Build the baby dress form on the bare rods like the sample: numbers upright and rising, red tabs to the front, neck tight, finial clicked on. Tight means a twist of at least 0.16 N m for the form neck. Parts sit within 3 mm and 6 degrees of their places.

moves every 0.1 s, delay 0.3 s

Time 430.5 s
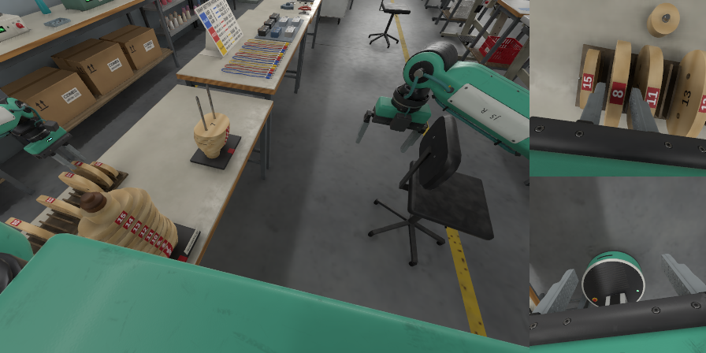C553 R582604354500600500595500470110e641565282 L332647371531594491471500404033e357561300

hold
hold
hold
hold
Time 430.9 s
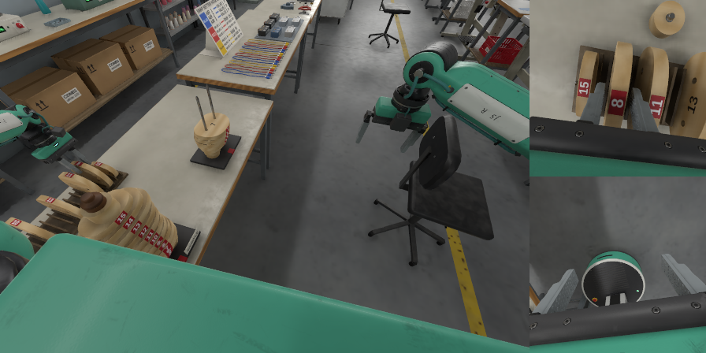C553 R582604354500600500595500470110e641565282 L333651371531595491471500404033e358563300

hold
hold
L502498499500500500467
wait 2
L501498498
L499493499
L497485500
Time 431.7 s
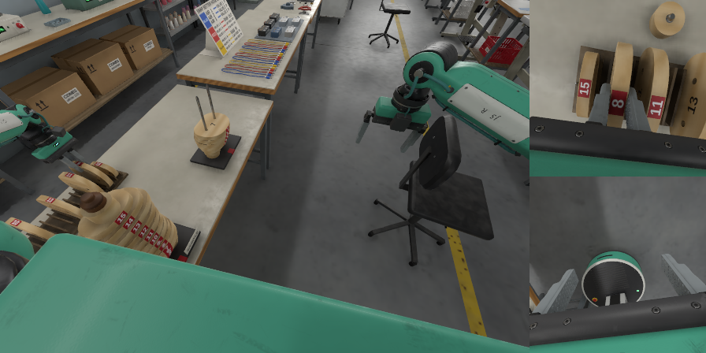C553 R582604354500600500595500470110e641565282 L333651371531594491471500404020e358563300

L494476501
L492468501
L495464502501499502500
Re498500503 L501462502503498503500e491481486
L511461502505496505500
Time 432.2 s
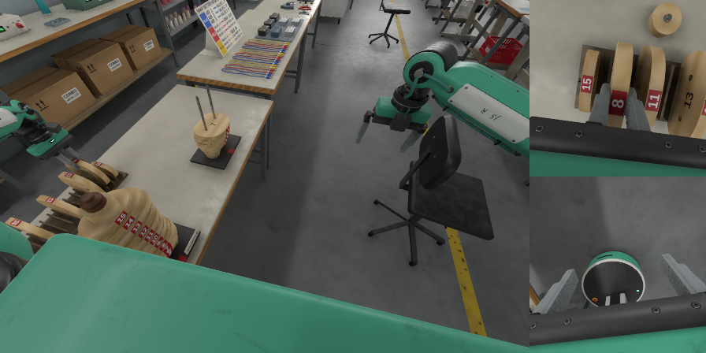C553 R582604354500600500595500470110e641565282 L332646372531594491471500404020e357561299

L522460502507493508500
L531461503509491510500
L536463503511490511500
L539465503511490511500
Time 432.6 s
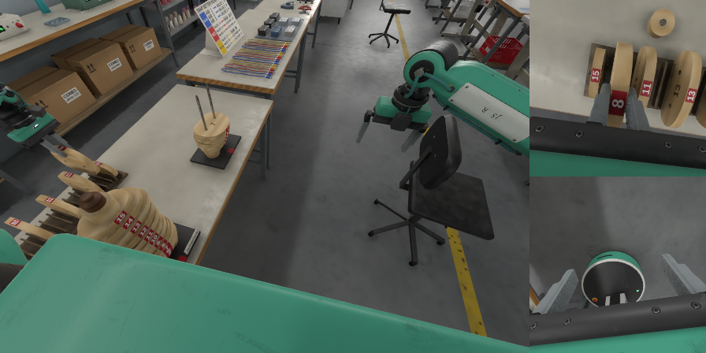C553 R582603354500600500595500470110e642565282 L331630373527596495474503403020e353554292

L541466504512490511500
L541468504512490510500
L542469503512489510500
L542471503511489509500
